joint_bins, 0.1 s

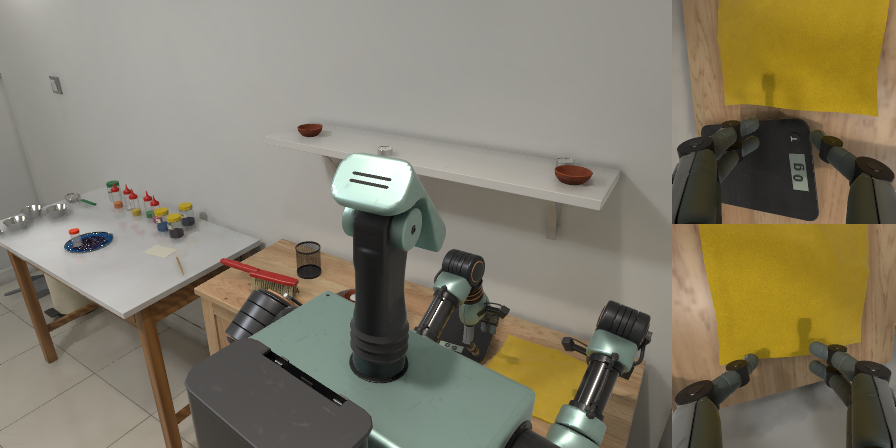R joints 36 -12 90 -5 -110 0, 617 -133 63, 26 13 -96, 96 6 27, 55, tips 0 -36 146, 12 35 146, -12 36 147. L joints 36 -15 91 -7 -108 5, 624 120 70, 31 -13 -94, -95 -6 -31, 56, tips 0 37 145, 12 -35 147, -12 -35 147. Torso joints 612. Base. Camera -309 -274 834, 66 62 -43, 67 -74 -2

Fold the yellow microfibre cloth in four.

138 128 110 126 129 129 112 128 128 128 128 128 128 128 128 128 137 126 111 124 127 133 113 128 128 128 128 128 128 128 128 128 128 128 128 128
